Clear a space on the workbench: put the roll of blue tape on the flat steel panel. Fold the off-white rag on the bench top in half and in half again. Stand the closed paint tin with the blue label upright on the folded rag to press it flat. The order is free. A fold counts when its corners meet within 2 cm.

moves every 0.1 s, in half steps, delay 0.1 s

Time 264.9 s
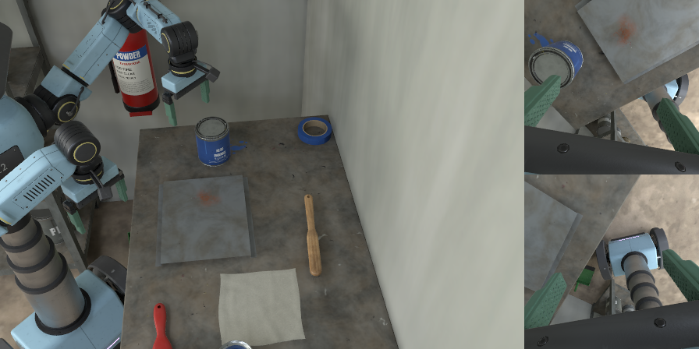C546 R399727440500600500438500422110e341699402 L442717519500600500438500422110e399676578

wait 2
L501500504
L505502512498498499500
L509504519494496498500
L510506525493496496500e491518526
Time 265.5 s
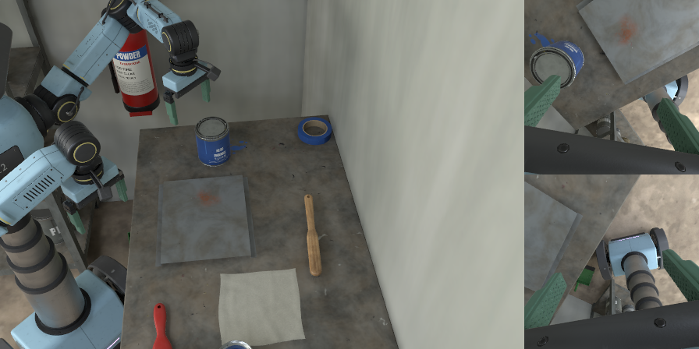C546 R399727440500600500438500422110e341699402 L443717521501600498439499421110e398678581

L510510532493496496500e488520530
L513514535490496497500e489530532
L515518535488494497500e492540535
L516524533486496496500e492546537
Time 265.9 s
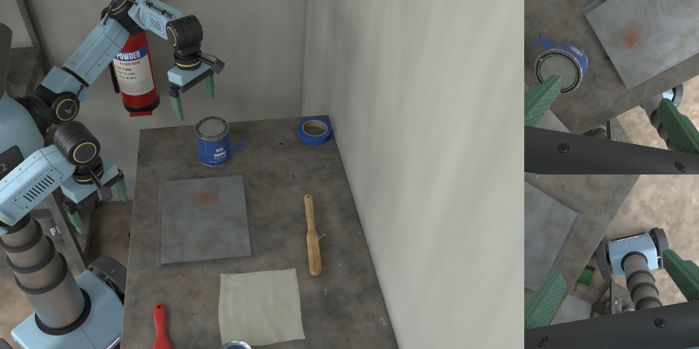C546 R399727440500600500438500422110e341699402 L445720527503600492441495419110e396682586

L515530529486498498500e495550534
L515536523486500498500e500560531
L517540513486502498500e503566526
L516544500484504498500
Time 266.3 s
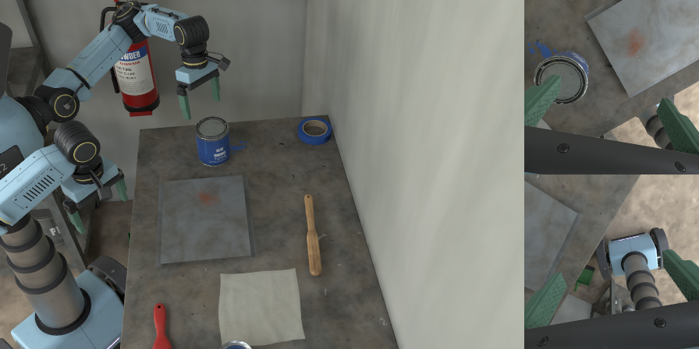C546 R399727440500600500438500422110e341699402 L448726533505598481442487420110e395693593

L516546488484508498500e514570510
L514544473484512498500e520572501
L512544456484516498500e530570490
L510538441486518496500
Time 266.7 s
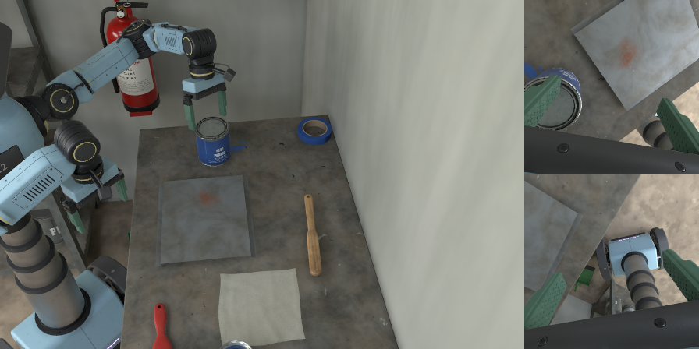C546 R399727440500600500438500422110e341699402 L451736529505595469436479426110e399709596

L509532430489522495500e540560467
Re500496500 L505524421489524493500e540548459
L503514414491526489500e541536455
L500504411493526488500e543526450
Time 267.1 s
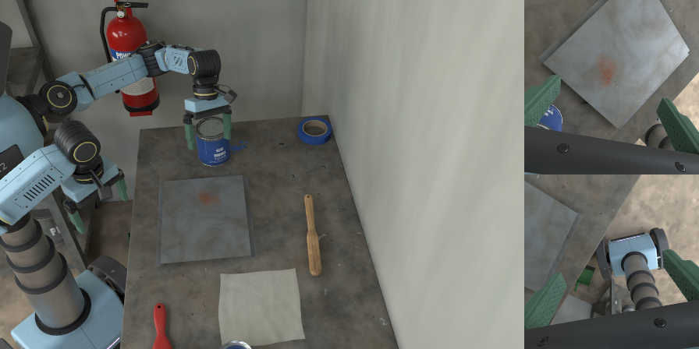C546 R399727440500600500438500422110e341698402 L453742513502592460424476440110e407721589

L494498409495526486500e542514445
L491490411498526485500e538508446
L490486416498526485500e536496444
L490484425500524485500e531490448
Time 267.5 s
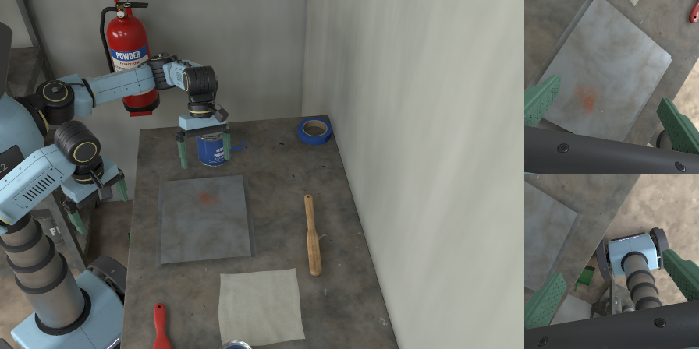C546 R399727440500600500438500422110e341698402 L451741494504590457411483457110e416725577

L489482433500520484500e525488455
L487480441500518484500e522486458
L487482451502514486500e515488469
L490484462501512490500e514484473
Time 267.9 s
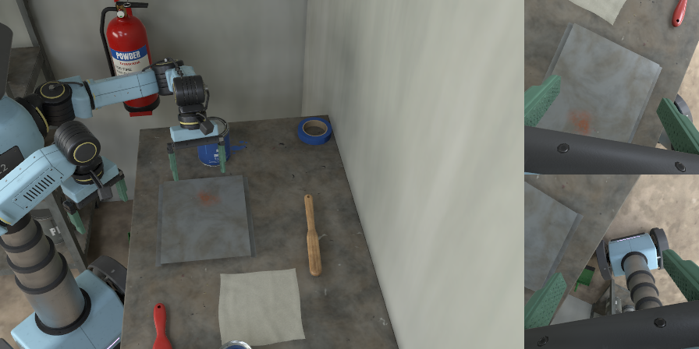C546 R399727440500600500438500422110e341699402 L449737480508590457405494471110e421723567

L493488471500510492500e508486479
L495494482502506494500e506494487
L496496491
hold
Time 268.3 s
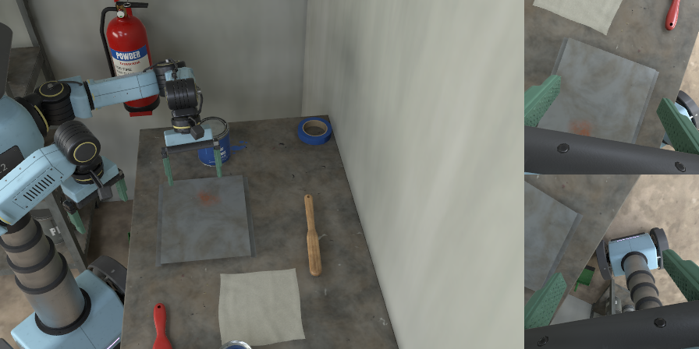C546 R399727440500600500438500422110e341698402 L447735474510590458403500476110e424720562

L500500500
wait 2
R496502476504496495500e481494472 L504516478500502500479
R491504450509492490500e460486443 L510532455502504499460
R486506423514486487500e440486423 L515546431504506499460
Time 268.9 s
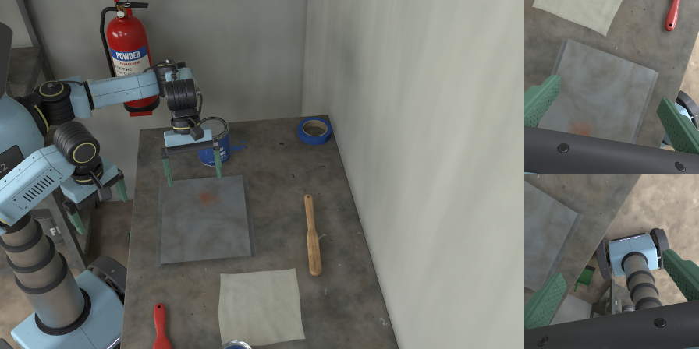C546 R399727439501600501439501421110e340698400 L448736473510590457403500477109e424720560

R485510413515484483500e435504418 L518554420504506499460
R487510405515482481500 L521564417504506499465
R490512402517482482500 L523566415502506499460
R489512397517482482500 L524568411502506499473
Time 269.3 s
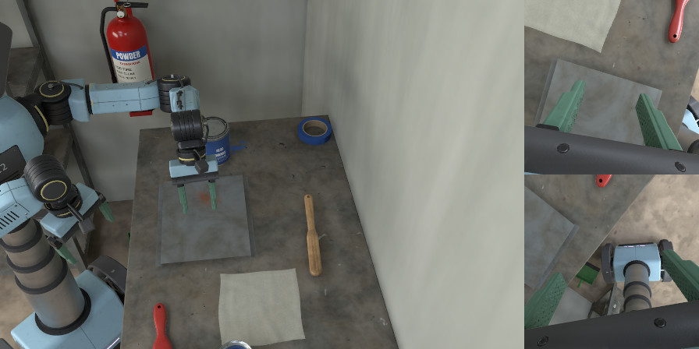C546 R396729421512599512449517416110e326699383 L451748457508591460402501481051e428724546

R487514397515482481500 L524570411505504497500
R485508403515482481500 L526566414505504497500
R483502410515484483500 L527564416504506499500
R483500425514486487500 L528564414504506499500
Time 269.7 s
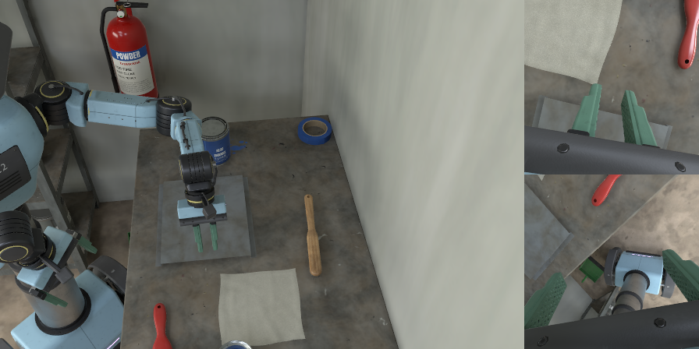C546 R393731399523594527464534413110e313708371 L457762438507593463401502485024e428729527

R485500440511490491500 L526566414503506497500
R493500467506494493500 L520560429503504497500
R498500491 L516550450502504499500
L509528474
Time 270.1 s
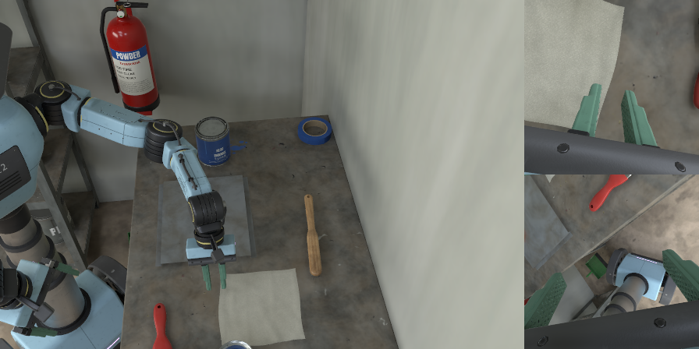C546 R390731387528589536474543413110e307712367 L461776421506594466401503490024e422732505

hold
hold
hold
R500500500
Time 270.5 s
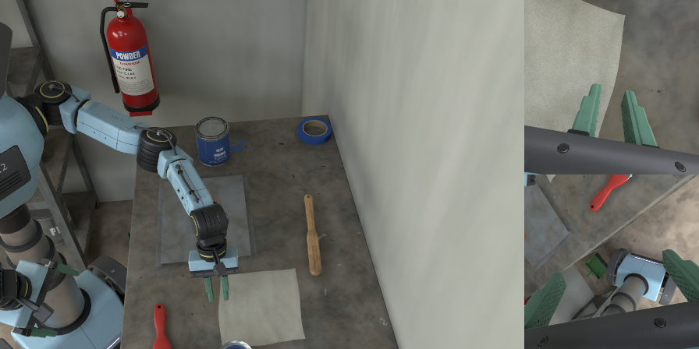C546 R390731387528589536475543413110e306712367 L463779417506594466400503491024e420732499

hold
L502510499
L507526498
L507534498
